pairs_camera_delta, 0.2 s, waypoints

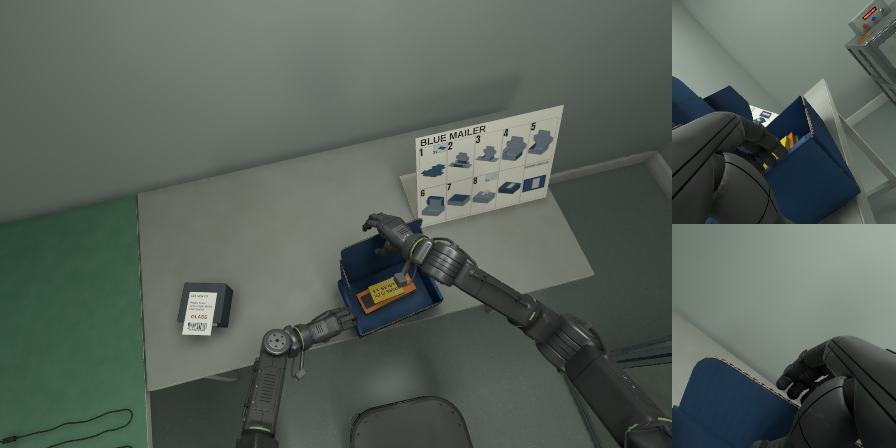R 86 35 926, -40 23 89, -44 -90 4, 45, tips 13 10 104, 17 68 105, 4 69 105, -10 69 102, -23 71 92. L 20 276 1057, 47 15 87, -78 54 32, 64, tips 12 -2 105, 17 -78 105, 3 -80 104, -11 -77 102, -23 -76 91. Base. Camera 1947, -3 -40 -92

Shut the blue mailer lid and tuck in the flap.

R: position x=+0 y=-1 z=+2 rotation rx=-0.1 ry=+0.0 rz=+0.0 grip=+1 thumb thumb_x=+0 thumb_y=+0 thumb_z=+0 index index_x=+0 index_y=-1 index_z=+0 ring ring_x=+0 ring_y=+0 ring_z=+0 little little_x=+0 little_y=+0 little_z=+0 | L: position x=+1 y=+2 z=+6 rotation rx=-0.5 ry=-0.6 rz=+0.6 grip=-3 thumb thumb_x=+0 thumb_y=+0 thumb_z=+0 index index_x=+1 index_y=+2 index_z=+0 middle middle_x=+0 middle_y=+4 middle_z=+1 ring ring_x=+0 ring_y=+0 ring_z=+0 little little_x=+0 little_y=-1 little_z=+0 | base forward=+0 left=+0 turn_left=+0.0
